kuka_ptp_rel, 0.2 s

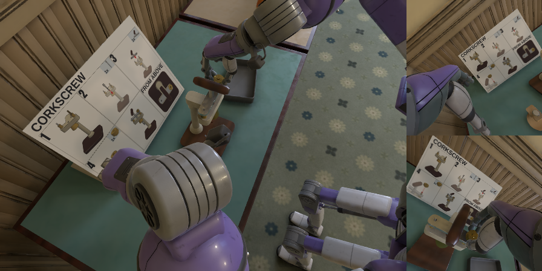R joints 145 31 -92 107 -107 85 -103, 552 -41 240, 0 -1 -100, 100 -1 0, 18, tips 15 30 124, 25 62 126, 6 63 125, -10 41 60. L joints 104 48 -23 109 60 -115 33, 530 275 297, 0 0 -100, -100 0 0, 96, tips 15 12 123, 21 -106 124, 4 -106 125, -13 -107 122. Torso joints 305. Camera 375 330 702, 25 -40 -88, -87 -48 -3

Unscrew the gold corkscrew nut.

R: PTP_REL {A1 -2.60, A2 4.21, A3 2.81, A4 -0.71, A5 4.36, A6 -8.60, A7 -19.96}
R: GRIP(3.7)
R: SET_ring({ring_x 0.0, ring_y 1.0, ring_z -1.6})
